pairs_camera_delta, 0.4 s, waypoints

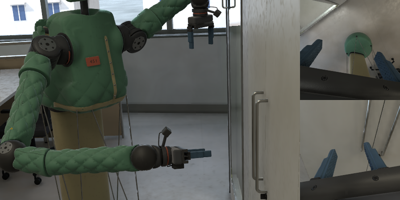R 184 178 1538, 98 -5 20, 19 -1 -98, 57. L 224 -246 1984, 7 95 29, -76 24 -60, 110. Camera 1630, -7 -96 -29

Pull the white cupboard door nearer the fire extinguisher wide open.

R: position x=+55 y=+48 z=+2 rotation rx=+18.0 ry=+17.0 rz=-4.3 grip=-2 | L: position x=+1 y=+0 z=+1 rotation rx=+0.0 ry=+0.0 rz=-0.1
